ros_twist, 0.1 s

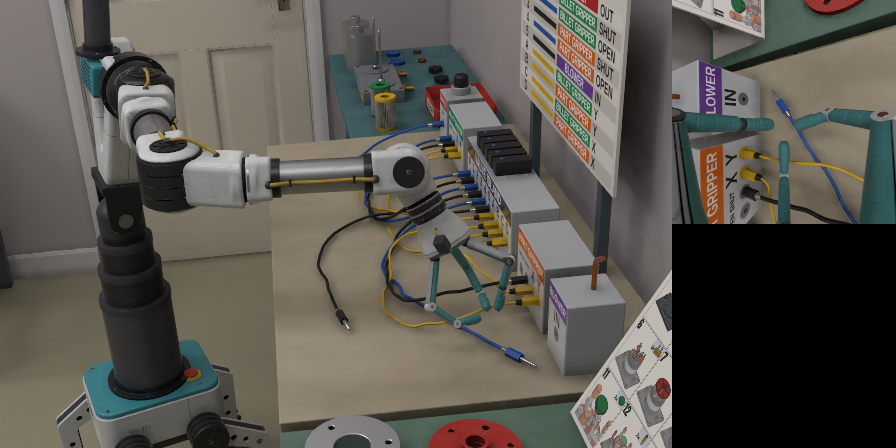R 439 -829 50, 31 -45 -84, -49 68 -55, 30, tips 0 -21 168, 19 11 168, -19 11 167. Base. Camera -253 -1905 877, 33 83 -45, 91 -40 -6

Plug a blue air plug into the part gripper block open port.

twist: {linear: {x: 0.000, y: 0.000, z: 0.000}, angular: {x: 0.00, y: 0.00, z: 0.00}}
gripper: {position: 0.030}
thumb: {thumb_x: 0.000, thumb_y: 0.000, thumb_z: 0.000}
index: {index_x: 0.000, index_y: 0.000, index_z: 0.000}
middle: {middle_x: 0.000, middle_y: 0.000, middle_z: 0.000}
cmd_vel: {linear: {x: 0.000, y: 0.000}, angular: {z: 0.00}}
